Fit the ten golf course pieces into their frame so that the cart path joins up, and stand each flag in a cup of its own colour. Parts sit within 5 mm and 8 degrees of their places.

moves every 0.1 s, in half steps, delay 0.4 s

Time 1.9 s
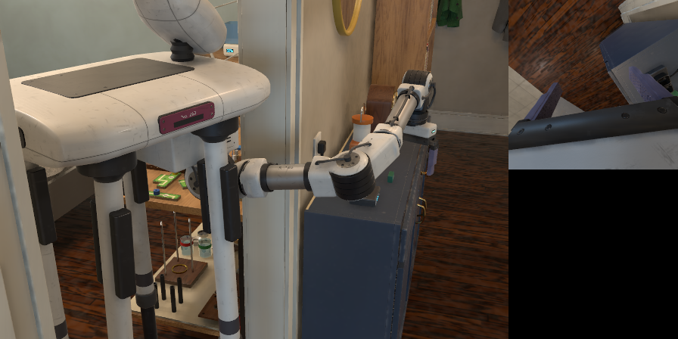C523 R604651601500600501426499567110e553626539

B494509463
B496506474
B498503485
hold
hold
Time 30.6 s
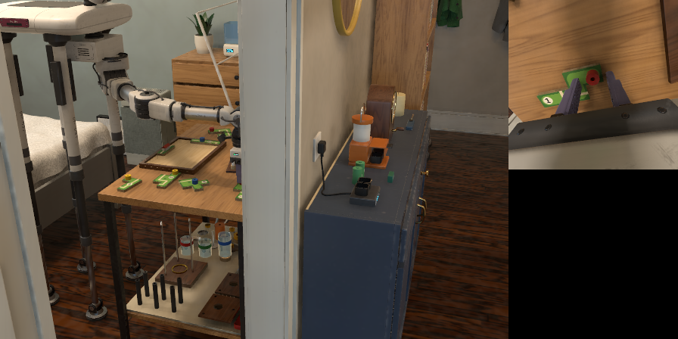C523 R486707717501600501532499595042e402645749

hold
hold
R500500500500500500460
R500500500500500500460
R500500500500500500460
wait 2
R500500500500500500468
hold
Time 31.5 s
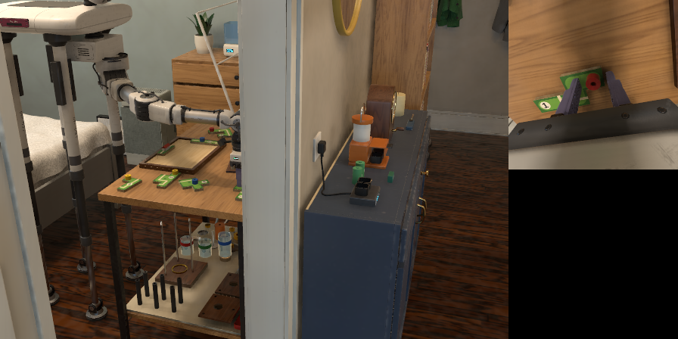C523 R486710717501600500532499595042e402647749

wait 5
R500496500
R500484500e498480499
R500466500e500466500
R500452500e500456500
R500446500e500450500
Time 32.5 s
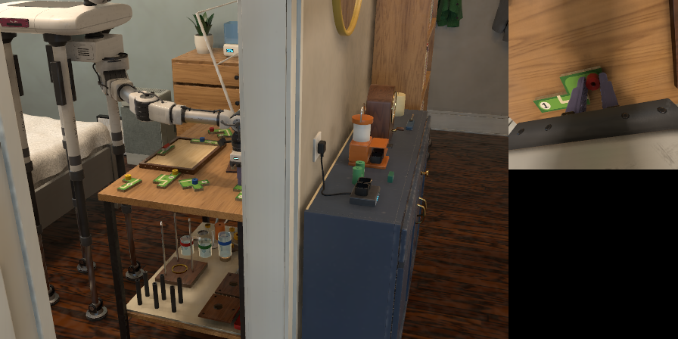C523 R486710717501600500532499595021e402647749

R500454500e500454500
R500460500e500460500
R500462500e500462500
R500462500e500462500
R500462500e500462500
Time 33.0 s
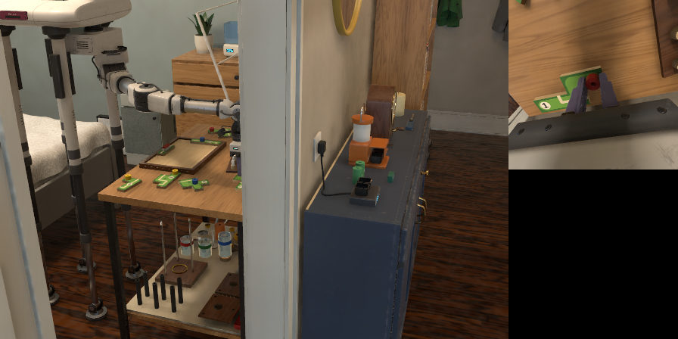C523 R486699717501600500532499595021e402639749

R500464500e500462500
R500474500e499466502
hold
hold
hold
